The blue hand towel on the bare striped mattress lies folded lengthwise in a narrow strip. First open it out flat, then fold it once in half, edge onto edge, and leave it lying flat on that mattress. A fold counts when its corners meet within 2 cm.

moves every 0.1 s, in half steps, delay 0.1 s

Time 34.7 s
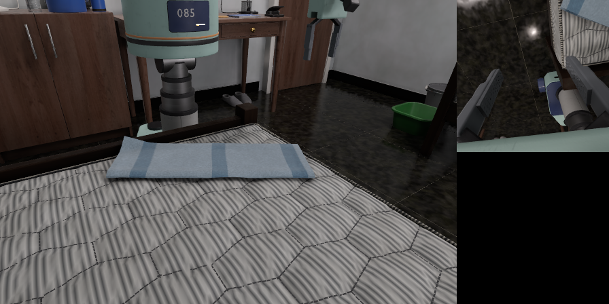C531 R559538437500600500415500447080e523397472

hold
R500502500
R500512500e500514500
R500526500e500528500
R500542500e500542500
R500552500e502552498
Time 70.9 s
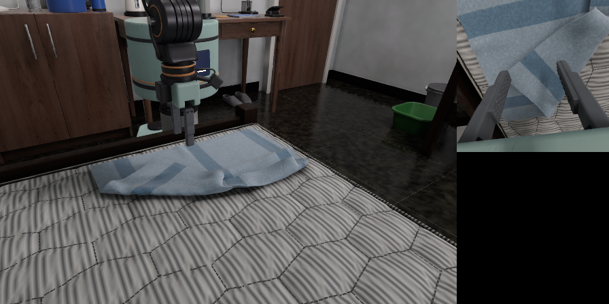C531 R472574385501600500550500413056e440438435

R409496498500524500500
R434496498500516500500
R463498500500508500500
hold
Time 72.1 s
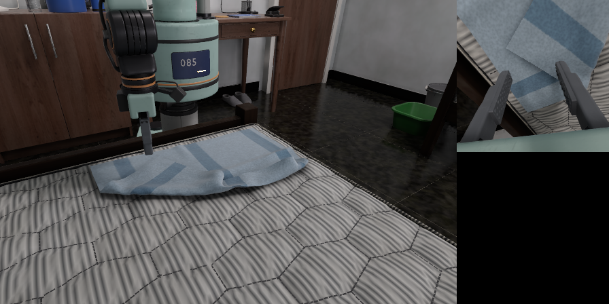C531 R459582384500600500526500403046e439445432

R519546502
R508534500498506500500
R504526499
R500524500500502500492
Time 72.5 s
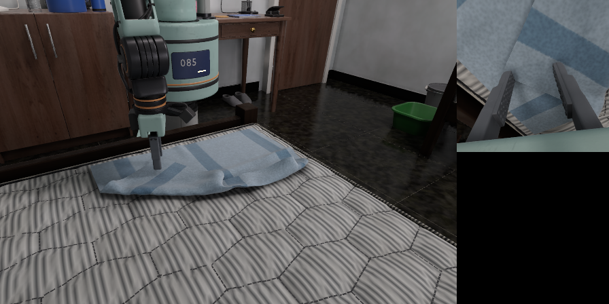C531 R462591385500600500518500402046e442450430

R500516500
R500510500500500500490
R500508500
R500510500
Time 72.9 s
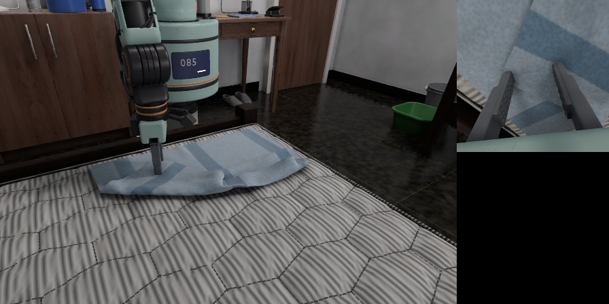C531 R462593385500600500518500402043e443452429

R500510502500500500490
R500508502500500500490
R500508502500500500490
R500506502500500500490
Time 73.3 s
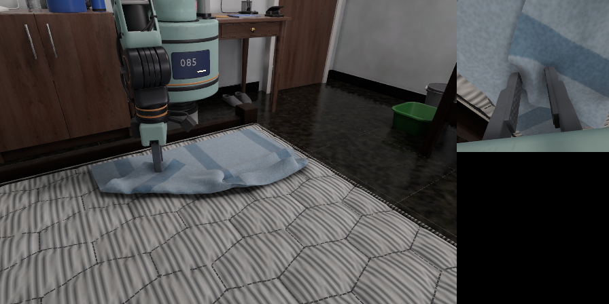C531 R462595384500600500518500402022e443453429

R500506500500500500491
R500502500500500500492
R500502500500500500495
R500500500500500500495
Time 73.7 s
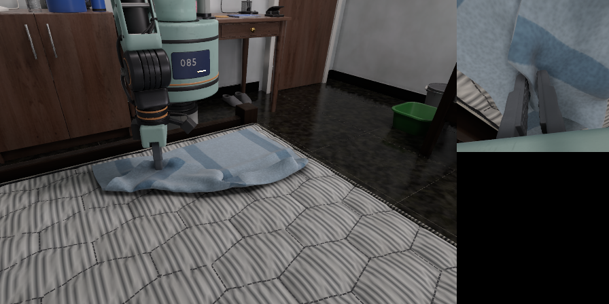C531 R462595385500600500518500402008e443454429

hold
hold
R500494500
R500488500
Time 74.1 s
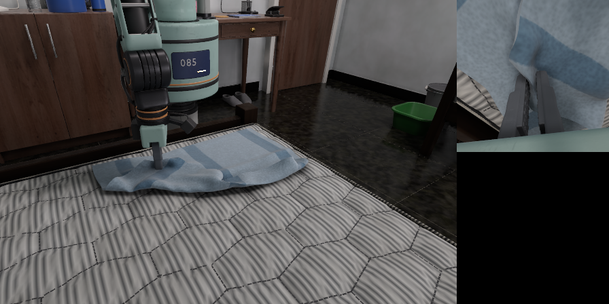C531 R462595385500600500518500402008e443454429

R502476498
R501466494
R502460489
R500462490
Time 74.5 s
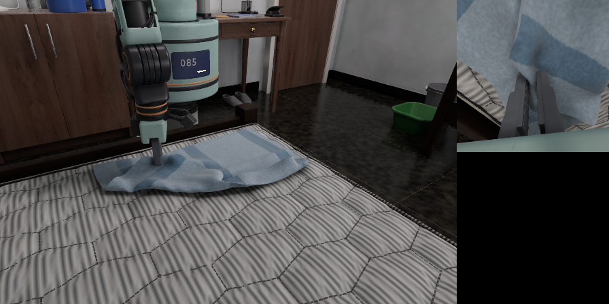C531 R463591384500600500518500402008e442450430

R501474494
hold
hold
hold
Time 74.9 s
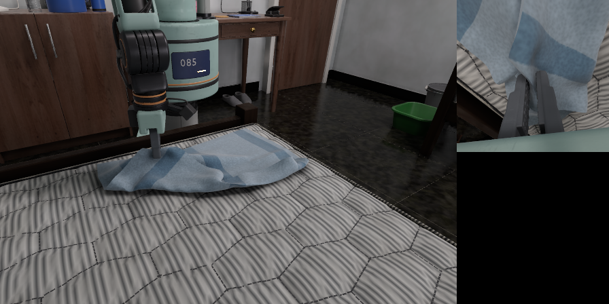C531 R463587383500600500518500402008e442448431

hold
hold
R499518504
R498538509
